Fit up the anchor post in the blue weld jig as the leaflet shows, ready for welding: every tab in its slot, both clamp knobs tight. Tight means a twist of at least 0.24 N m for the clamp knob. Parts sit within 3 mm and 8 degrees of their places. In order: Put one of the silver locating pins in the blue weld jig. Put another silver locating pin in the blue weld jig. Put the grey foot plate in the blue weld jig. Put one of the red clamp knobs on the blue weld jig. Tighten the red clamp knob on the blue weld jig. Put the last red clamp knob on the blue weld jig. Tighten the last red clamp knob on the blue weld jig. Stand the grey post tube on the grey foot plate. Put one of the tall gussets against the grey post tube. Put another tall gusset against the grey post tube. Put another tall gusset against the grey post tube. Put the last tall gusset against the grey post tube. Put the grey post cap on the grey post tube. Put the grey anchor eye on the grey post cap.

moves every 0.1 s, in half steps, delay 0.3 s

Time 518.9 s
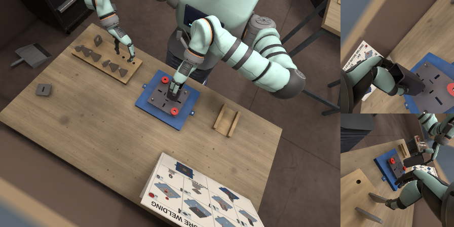C570 R471636362485595473587500450045t513511604i518568605m503568605e434604451 L522627327501600500548499588044t513489605i517433605m503432605e600590313

L502528504
L504518500
L504506500
hold
hold
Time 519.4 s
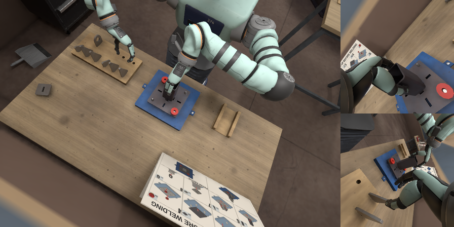C570 R471636362485595473587500450045t513511604i518568605m503568605e434604451 L520635329500600500549500587044t513489605i517433605m503432605e597594312

hold
hold
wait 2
Lt502471493i500519496m500509498
hold
hold
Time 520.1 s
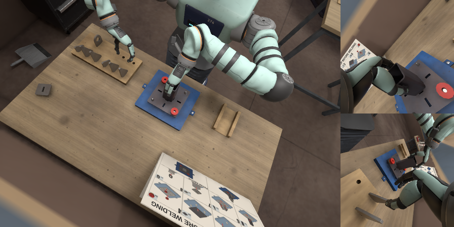C570 R471636362485595473587500450045t513511604i518568605m503568605e434604451 L521636328500600500549500587044t513489605i517433605m503432605e597595312

L504494500500502500500
L506496500
hold
L504496502
L504496502
L504496502
L502496502
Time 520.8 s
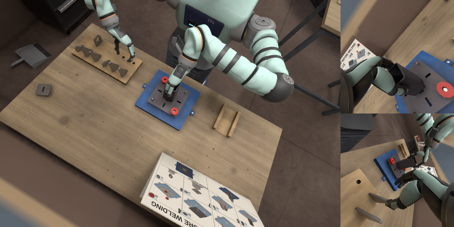C570 R471636362485595473587500450045t513511604i518568605m503568605e434604451 L521636328500600500550500587044t513489605i517433605m503432605e598595312

L502498502
Lt503470493
L504496502
L504496502
L504498502
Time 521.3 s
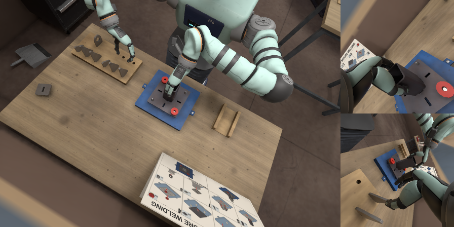C570 R471636362485595473587500450045t513511604i518568605m503568605e434604451 L521637328500600500550500587044t513489605i517433605m503432605e598595312

L504498502
L504498502
L502498502
hold
L502496502
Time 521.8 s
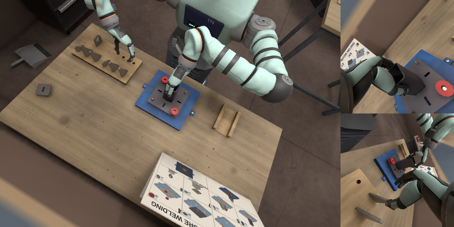C570 R471636362485595473587500450045t513511604i518568605m503568605e434604451 L521638328500600500550500587044t513489605i517433605m503432605e598596312

L502498502
hold
L502498502
L502494502
hold
hold
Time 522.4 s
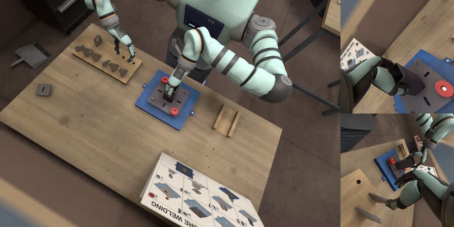C570 R471636362485595473587500450045t513511604i518568605m503568605e434604451 L521638329500600500550500587044t513489605i517433605m503432605e598596312

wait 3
L504496500
L504498500
L504500502
L504502502
hold
Lt503469491i500521495m501511497
Lt503467491i500523495
Lt503466490
Lt503465489i499524494m500512497
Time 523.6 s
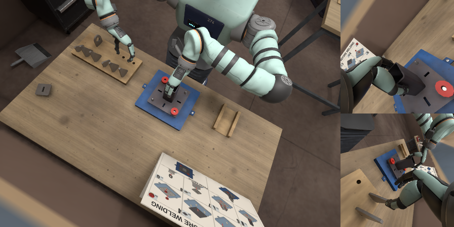C570 R471636362485595473587500450045t513511604i518568605m503568605e434604451 L521638328500600500549500587044t514489605i518433605m504432605e598597312

hold
hold
L502494500
hold
hold
L504496502
L504494502
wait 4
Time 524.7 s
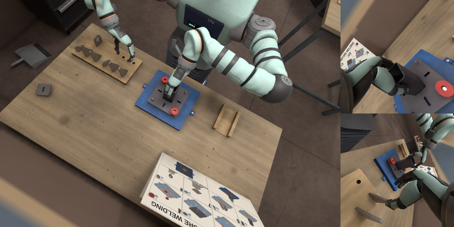C570 R471636362485595473587500450045t513511604i518568605m503568605e434604451 L521638328500600500550500587044t514489605i518433605m503432605e598596312

L502498502t501482497i500512498m500506499
Lt500499500i500501500m500501500
Lt500501500i500499500m500499500
Lt500501500i500499500m500499500
Lt500501500i500498500m500498500
Lt500502500i500498500m500497500
Lt500509499i500492500m500491500
Lt500512500i500487500m500487500
Lt499509500i500491500m500491500
Li500497500m500497500
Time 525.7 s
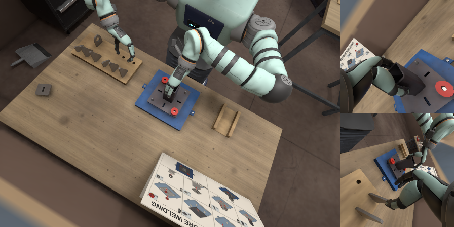C570 R471636362485595473587500450045t513511604i518568605m503568605e434604451 L521638328500600500550500587051t513492605i518429605m503428605e598596312

Lm500501500
hold
Lt500499500
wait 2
L502490500
L504480502
L504460502
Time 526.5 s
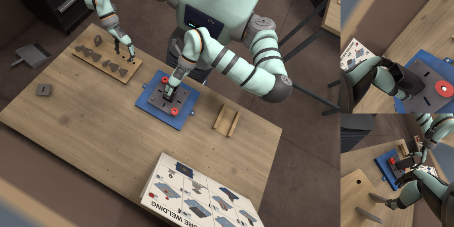C570 R471636362485595473587500450045t513511604i518568605m503568605e434604451 L521638328500600500550500587070t513502605i518419606m503419605e598596312

L504444502
L508440502
L514444500500504500500
L528458492500514500500
L540476486500522500500e548526488
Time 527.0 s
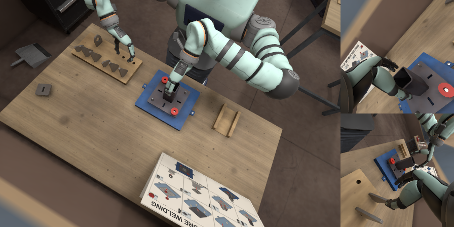C570 R471636362485595473587500450045t513511604i518568605m503568605e434604451 L522626328500600500550500587070t513502605i518419606m503419605e599589314

L548490484500526500500
L552496482500528500500
L554498484500528500500
L554500486500528500500
L554498484500528498500
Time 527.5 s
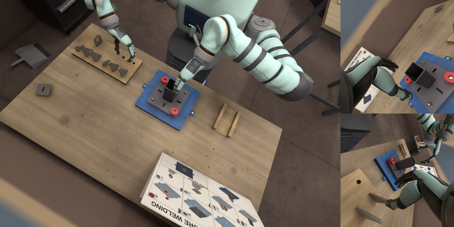C570 R471636362485595473587500450045t513511604i518568605m503568605e434604451 L532622324500600500566500575070t513502605i518419606m503419605e614594312

L554498484500528498500
L554498484500528500500
L554496484500528500500e562530518
L550500484500528498500
L548508484500526498500
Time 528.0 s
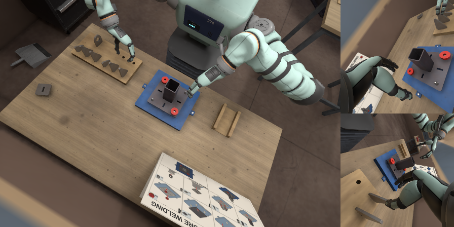C570 R471636362485595473587500450045t513511604i518568605m503568605e434604451 L547622320500600499584501554070t513502605i518419606m503419605e635602314

L542516488500526498500
L536520492500528500500
L534524492500528500500
L532526492500528498500
L532526492500528498500
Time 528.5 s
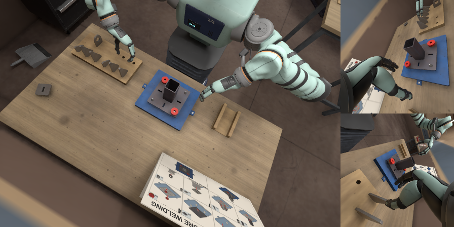C570 R471636362485595473587500450045t513511604i518568605m503568605e434604451 L559625316500600499595501530070t513502605i518419606m503419605e650609320

L532528492500528500500
L532528492500528500500
L534526494500528498500e514530510
L532524496500526498500e510528508
L526522494500522498500
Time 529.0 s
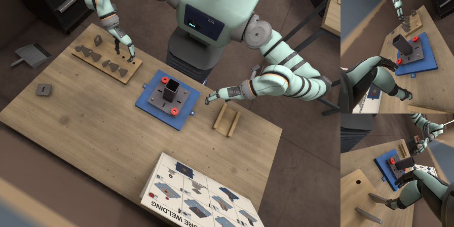C570 R471636362485595473587500450045t513511604i518568605m503568605e434604451 L567634313499600500600501503070t513502605i518419606m503419605e658614326

L520516496500518498500
L514510500500512500500
L508502502
hold
hold
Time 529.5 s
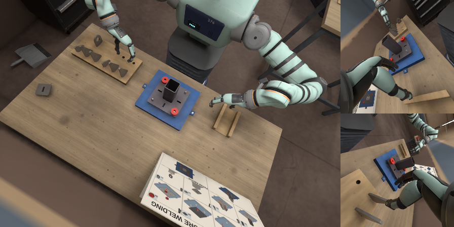C570 R471635362485595473587500450045t513511604i518568605m503568605e434604451 L574640312500600500599500484070t513502605i518419606m503419605e661620328

hold
hold
L500498502
hold
L500498502
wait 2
R500502500t500503500i500497500m500497500
R500508498t500508500i500492500m500492500
R498516496t500502500i500497500m500497500
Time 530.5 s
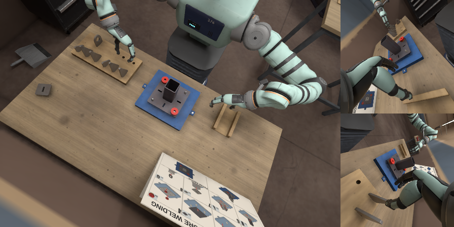C570 R471636362485595473587500450045t513511604i518568605m503568605e434604451 L574640312500600500599500483070t513502605i518419606m503419605e661620328

R496524494t501510499i500494499m500497500
R496528492t500501500i500498500m500498500
R496530492t500504500i500495500m500495500
R498532494t499503500i500496500m500495500
R498532496t500503500i500498500m500499500
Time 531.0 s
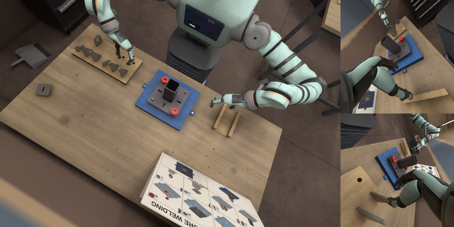C570 R470641360485595473587500450030t513519604i518560605m503562605e433607450 L574640312500600500599500483070t513502605i518419606m503419605e661620328

R498530496t501517496i500490497m500495498
R498530496t500501500i500499500m500498500
R498530498t500507498i500495499m500496499
R498526498t499493502i500504502m500501501
R498518498i500503501m500501501
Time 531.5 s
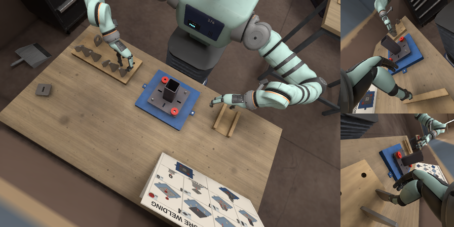C570 R469651358485595473587500450013t513529603i518552604m503556604e433611448 L574640312500600500599500483070t513502605i518419606m503419605e661620328

R498510500
R500504502
hold
hold
hold
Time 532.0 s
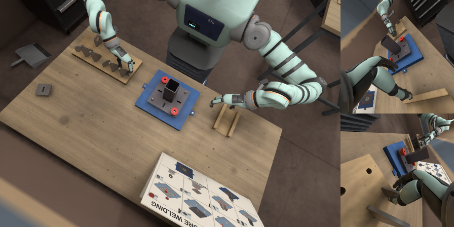C570 R469656357485595473587500450022t512522605i518556605m503557605e433614448 L574640312500600500599500483070t513502605i518419606m503419605e661620328

hold
hold
R498498500t501504500i500497500m500497500
R496498500t501506500i500495500m500494500
R496496500t500506500i500495500
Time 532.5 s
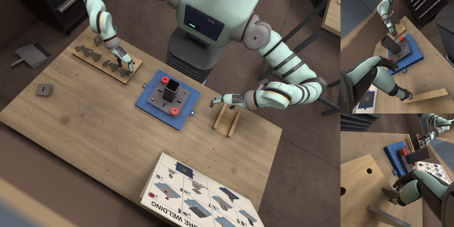C570 R469656357485595473587500450022t512522605i518557605m503557605e433614448 L574640312500600500599500483070t513502605i518419606m503419605e661620328

Rt500505500i500494500m500494500
Rt500505500i500494500m500494500
Rt500505500i500494500m500494500
Rt500505500i500494500m500494500
Rt500502499m500499499
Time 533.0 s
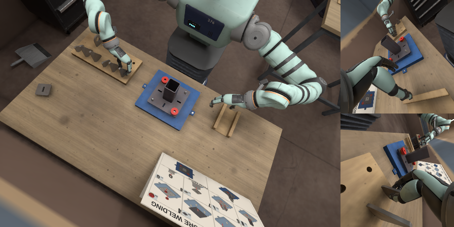C570 R468656357485595473587500450006t513530605i518548606m503548606e433614448 L574640312500600500599500483070t513502605i518419606m503419605e661620328

Rt501510496i500494497m500497498
Rt502520491i499489494m501494496
Rt503525488i499486492m501492496
hold
Rt503523490i497485493m500491496
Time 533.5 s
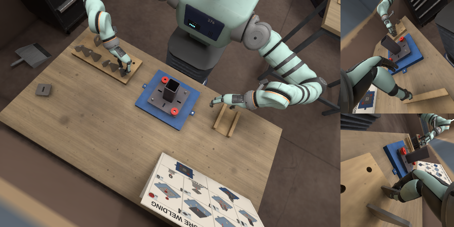C570 R468656357485595473587500450002t513532604i518545605m503546605e433614448 L574640312500600500599500483070t513502605i518419606m503419605e661620328

Ri494487494
Rt503524489
R500490504
R500480504
R502464504i493487493m501491495
